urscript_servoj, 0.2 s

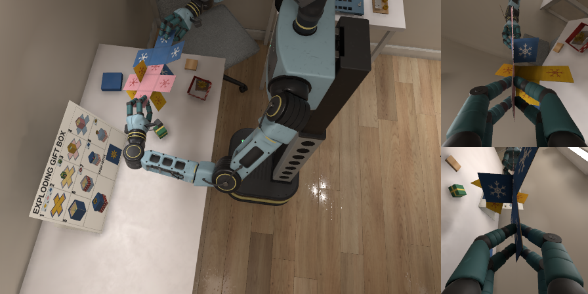R joints 10 61 -31 110 134 -20 -63, 516 -151 1092, 59 79 -18, 35 -5 94, 0, tips 19 -1 129, 19 9 130, -19 8 130, -19 -2 129. L joints 29 33 -22 72 120 -74 -66, 549 135 1089, 15 -98 -13, -35 7 -93, 0, tips 19 3 129, 19 -7 131, -19 -5 130, -19 5 130. Torso joints 834. Base. Camera 220 677 2118, 3 -37 -93, -99 -13 2
servoj([0.1780, 1.0657, -0.5483, 1.9284, 2.3389, -0.3556, -1.0964]) # right
rq_move(255) # right
set_thumb([0.019, -0.001, 0.129]) # right
set_index([0.019, 0.009, 0.130]) # right
set_middle([-0.019, 0.008, 0.130]) # right
set_ring([-0.019, -0.002, 0.129]) # right
servoj([0.5143, 0.5688, -0.3822, 1.2571, 2.0901, -1.2949, -1.1505]) # left
rq_move(255) # left
set_thumb([0.019, 0.003, 0.129]) # left
set_index([0.019, -0.007, 0.131]) # left
set_middle([-0.019, -0.005, 0.130]) # left
set_ring([-0.019, 0.005, 0.130]) # left
set_torso([0.834])
set_base([0.000, 0.000, 0.0000])

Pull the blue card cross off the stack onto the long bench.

servoj([0.1781, 1.0644, -0.5473, 1.9278, 2.3387, -0.3558, -1.0965]) # right
set_thumb([0.019, 0.021, 0.113]) # right
set_index([0.019, -0.027, 0.103]) # right
set_middle([-0.019, -0.027, 0.103]) # right
set_ring([-0.019, 0.030, 0.102]) # right
servoj([0.5153, 0.5728, -0.3792, 1.2530, 2.0915, -1.2992, -1.1531]) # left
set_thumb([0.019, -0.018, 0.114]) # left
set_index([0.019, 0.028, 0.103]) # left
set_middle([-0.020, 0.028, 0.104]) # left
set_ring([-0.020, -0.028, 0.105]) # left
